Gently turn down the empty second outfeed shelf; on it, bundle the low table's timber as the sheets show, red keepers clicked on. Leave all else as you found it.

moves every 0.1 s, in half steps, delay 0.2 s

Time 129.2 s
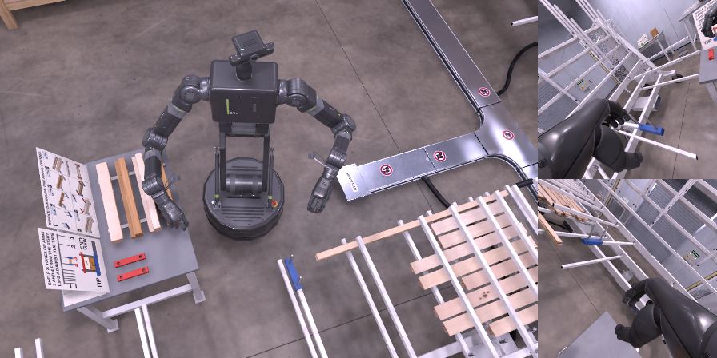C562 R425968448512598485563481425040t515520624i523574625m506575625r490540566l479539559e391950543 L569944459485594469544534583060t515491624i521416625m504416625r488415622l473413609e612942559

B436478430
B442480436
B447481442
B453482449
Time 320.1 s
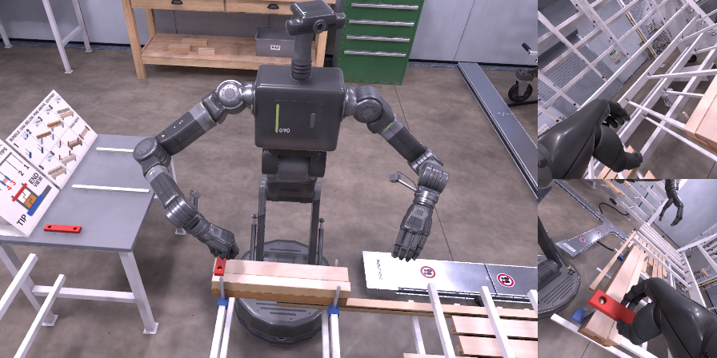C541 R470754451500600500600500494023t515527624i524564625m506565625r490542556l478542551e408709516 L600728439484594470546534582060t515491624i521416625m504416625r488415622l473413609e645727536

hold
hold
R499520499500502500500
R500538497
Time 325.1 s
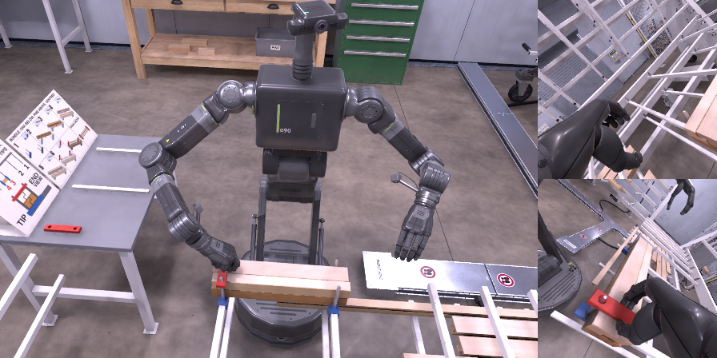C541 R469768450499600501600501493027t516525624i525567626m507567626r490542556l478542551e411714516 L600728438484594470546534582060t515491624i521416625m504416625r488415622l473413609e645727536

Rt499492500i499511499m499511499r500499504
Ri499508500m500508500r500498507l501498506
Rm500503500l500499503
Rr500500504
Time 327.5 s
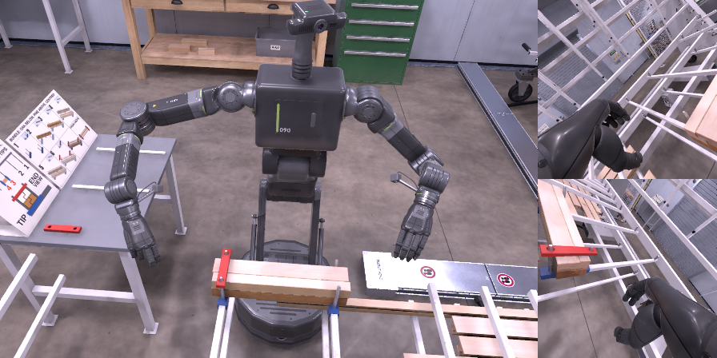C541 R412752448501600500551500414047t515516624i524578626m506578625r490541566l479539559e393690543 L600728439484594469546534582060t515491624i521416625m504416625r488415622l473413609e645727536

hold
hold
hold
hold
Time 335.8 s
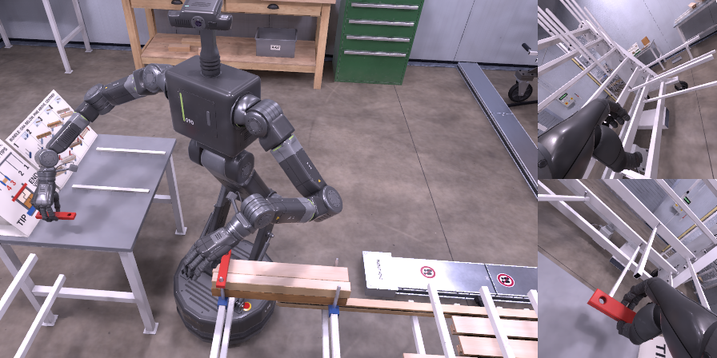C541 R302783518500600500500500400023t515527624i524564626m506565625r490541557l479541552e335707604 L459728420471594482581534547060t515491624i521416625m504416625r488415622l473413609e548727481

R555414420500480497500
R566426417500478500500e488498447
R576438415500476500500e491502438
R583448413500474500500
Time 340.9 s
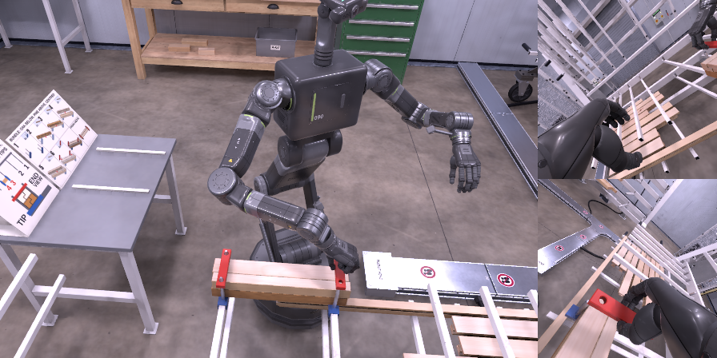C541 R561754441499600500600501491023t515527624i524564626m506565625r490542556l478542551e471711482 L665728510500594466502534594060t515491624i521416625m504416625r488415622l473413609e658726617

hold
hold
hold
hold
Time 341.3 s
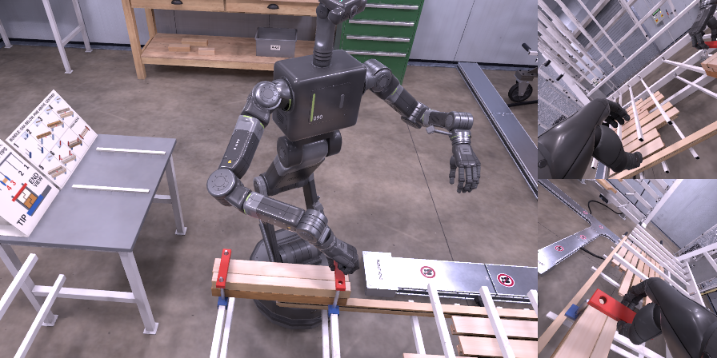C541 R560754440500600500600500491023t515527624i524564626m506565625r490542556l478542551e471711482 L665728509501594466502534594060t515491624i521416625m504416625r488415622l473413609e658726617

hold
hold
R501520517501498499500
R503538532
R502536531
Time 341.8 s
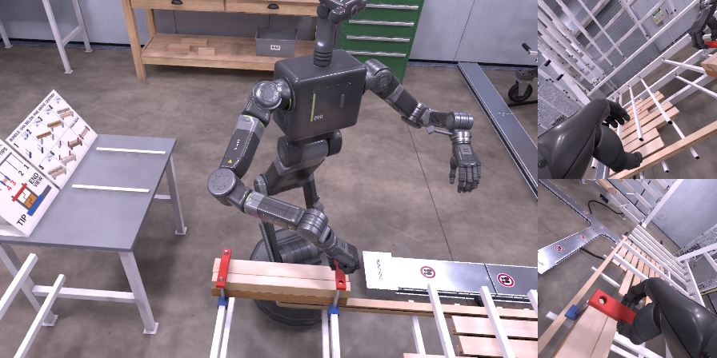C541 R560754440500600500600500491023t515527624i524564626m506565625r490542556l478542551e471711482 L665728510501594466502534594060t515491624i521416625m504416625r488415622l473413609e658726617

R500514516500498500500
R499502504
hold
hold
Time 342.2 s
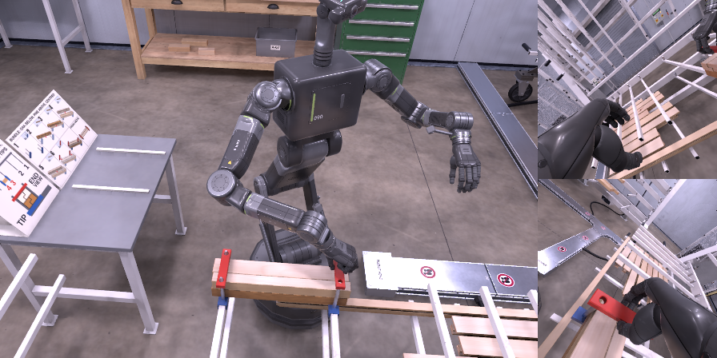C541 R561760445500600501600500493023t515527624i524564626m506565625r490542556l478542551e470714484 L665728510501594466502534594060t515491624i521416625m504416625r488415622l473413609e658726617

hold
R499506501500502500500t503519495i499488496r499501499
R499514501t502517496i499489497m500491497
R500520500t502515496i499490497m500492497
R501516499t502515496i498491497m500493497
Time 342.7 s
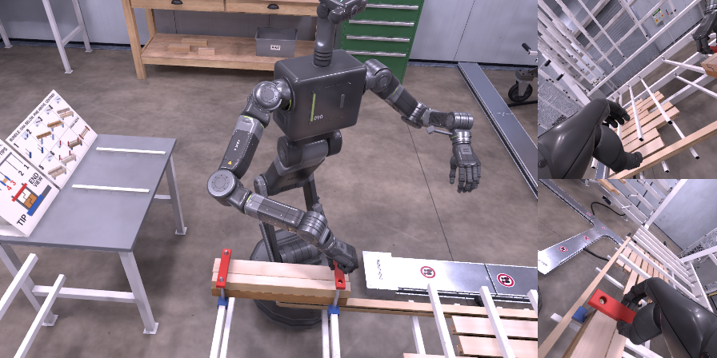C541 R561760445500600501600500492023t515526624i524564626m506564625r490542556l478542551e471714484 L665728510501594466502534594060t515491624i521416625m504416625r488415622l473413609e658726617

R500518500t502515497m499494498
R497520500t502514497i498492498
R497522500m500495498
R499520501t502513497i499493498m500495498
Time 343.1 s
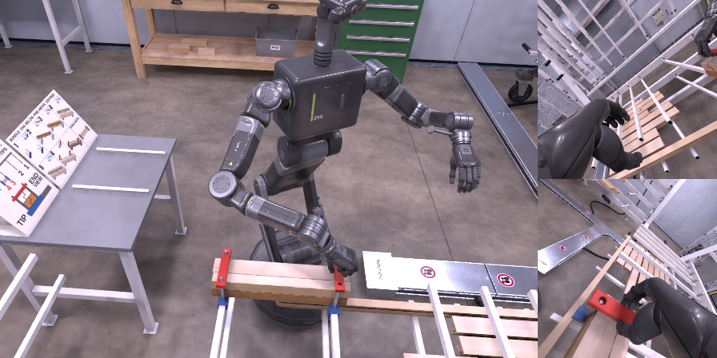C541 R561764445500600501600500492023t515525625i524563625m506564625r490543556l478542551e471715484 L665728510501594466502534594060t515491624i521416625m504416625r488415622l473413609e658726617

R499512501
hold
Rt501513497
hold
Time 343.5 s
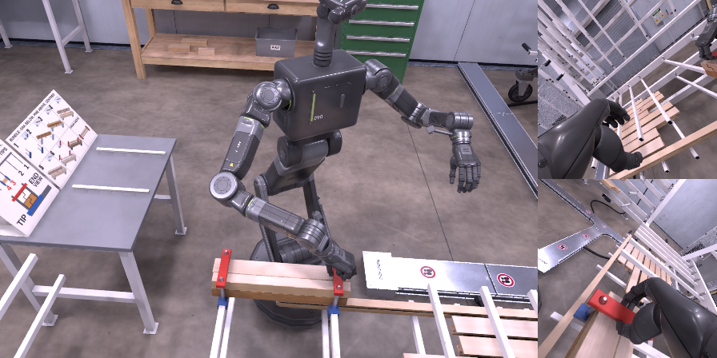C541 R561768445500600501600500492024t515525625i524563626m506564625r490543556l478542551e472717485 L665728510501594466502534594060t515491624i521416625m504416625r488415622l473413609e658726617

hold
R500502500t502521494i499489496m500492496r500500501
R500506500t503531489i498484494m499487494
R499508501t504533488i497483494m499486494
R499506501t504534487i497483494m499485494r500501500
hold
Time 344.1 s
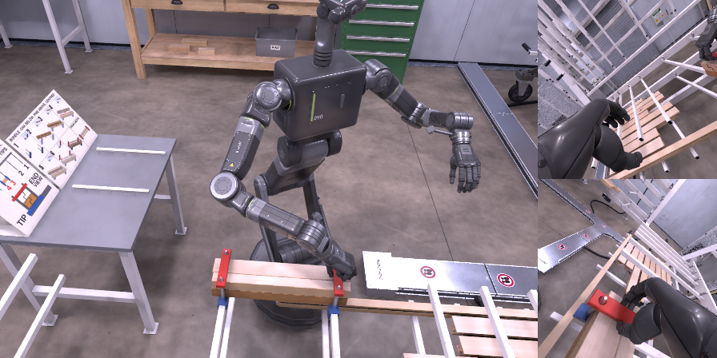C541 R561769445500600501600500492022t515526624i524563625m506563624r490543557l478542551e472717485 L665728510501594466502534594060t515491624i521416625m504416625r488415622l473413609e658726617

hold
R499504501
hold
hold
R497500500
R497494500
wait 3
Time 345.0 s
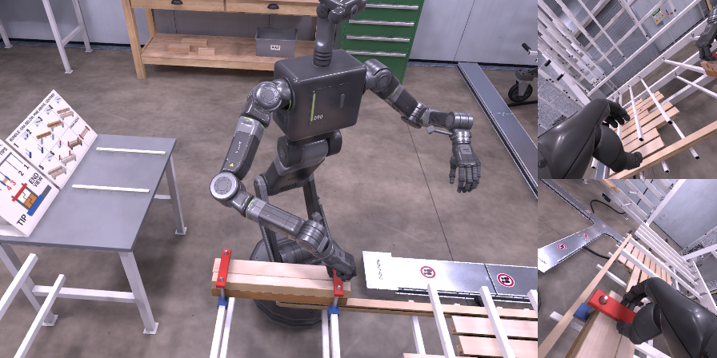C541 R561769445500600501600500492022t515526624i524563626m506564625r490543556l478542551e472717485 L665728510501594466502534594060t515491624i521416625m504416625r488415622l473413609e658726617

Rt503525492i498486496m500488495r500500499
Rt501509498i499495499m500496499r500500499
Rt500499500i500501500m500501500r500500501
Rt500499500r500500501
Rt500499500i500502500m500502500
Rt500498500i500502500m500502500
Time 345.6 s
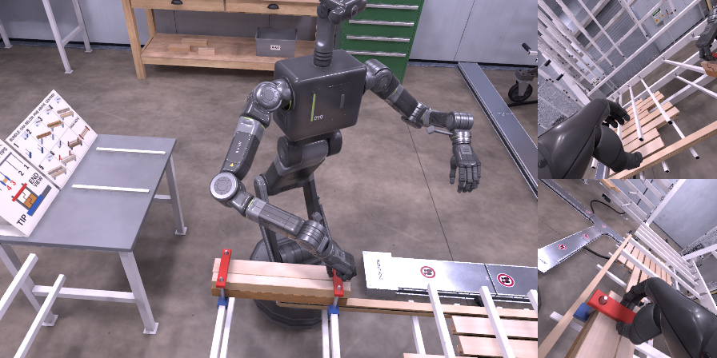C541 R561769445500600501600500492027t515524625i525565626m506566626r490543557l478542551e472717485 L665728510501594466502534594060t515491624i521416625m504416625r488415622l473413609e658726617

Rt500495499i500507499m500505499r500499501l500499501
Rt500491499i500511499m500510499r500499502l501498503
Rt500493500i499510500m500509500r500497504l501498505
Rt500497500r500497504l500500504
Rr500498504l500500502
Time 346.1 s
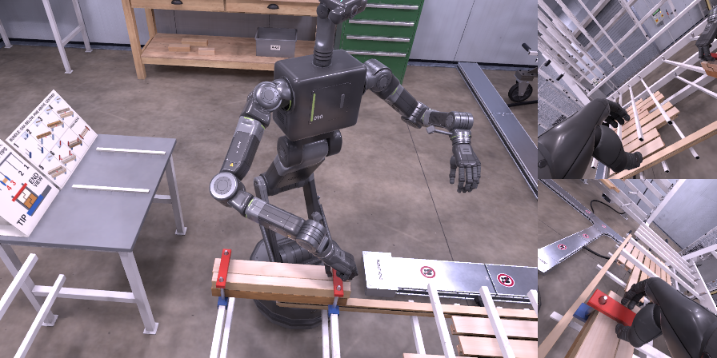C541 R561769445500600501600500492042t515517624i524574625m506573625r490542559l479540553e472717485 L665728510501594466502534594060t515491624i521416625m504416625r488415622l473413609e658726617

Rl500500502
R499492501r500500502
R497456503r500500502l500500502
R496418507l500500502
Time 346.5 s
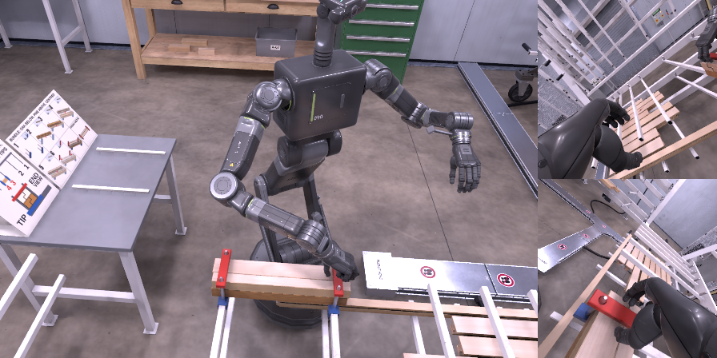C541 R561769445500600501600500492046t515516624i524577626m506577625r490539563l478540557e472717485 L665728510501594466502534594060t515491624i521416625m504416625r488415622l473413609e658726617

R499400528r500501502
R502406555
R505414576
R507422586
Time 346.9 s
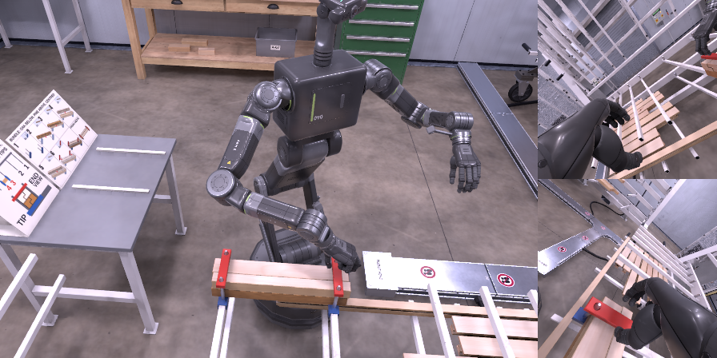C541 R561755448500600501600500492046t515516624i523577626m506577625r490540565l478539559e468712484 L665728510501594466502534594060t515491624i521416625m504416625r488415622l473413609e658726617

R505428588
R506434583501500499500
R503456554
R500480527
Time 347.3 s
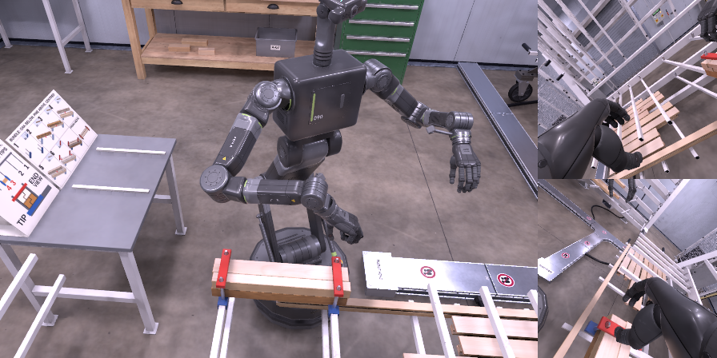C541 R562741463500600500600500492046t515516624i523577626m506577625r490540566l478539559e465709483 L665728510501594466502534594060t515491624i521416625m504416625r488415622l473413609e658726617

hold
hold
hold
hold
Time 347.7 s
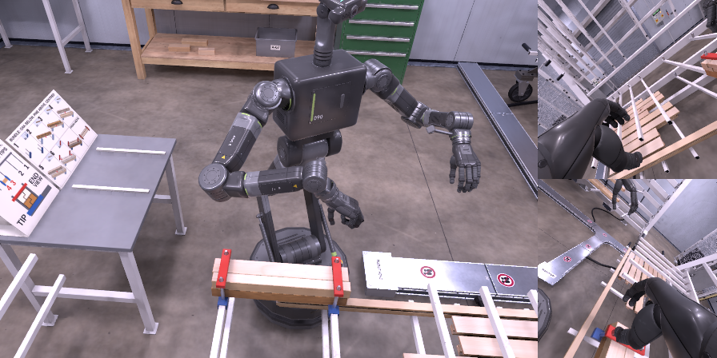C541 R563735470501600501600500492046t515516624i523577626m506577625r490540566l478539559e465708483 L665728510501594466502534594060t515491624i521416625m504416625r488415622l473413609e658726617

hold
hold
hold
hold
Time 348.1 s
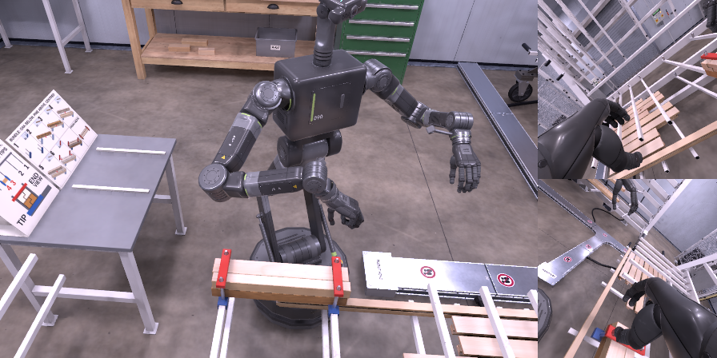C541 R563736470501600501600500492046t515516624i523577626m506577625r490540566l478539559e465708483 L665728510501594466502534594060t515491624i521416625m504416625r488415622l473413609e658726617

hold
hold
hold
hold
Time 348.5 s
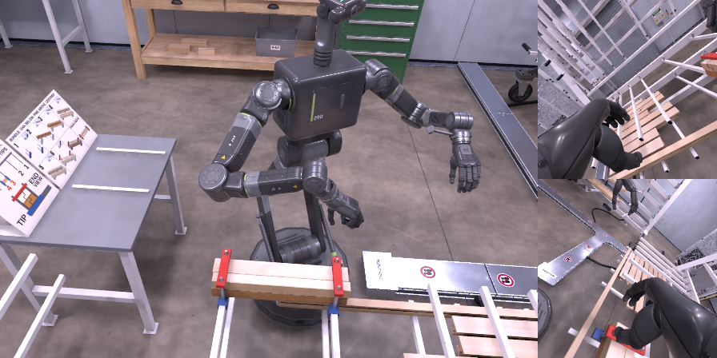C541 R563736470501600501600500492046t515516624i523577626m506577625r490540566l478539559e465708483 L665728510501594466502534594060t515491624i521416625m504416625r488415622l473413609e658726617

done
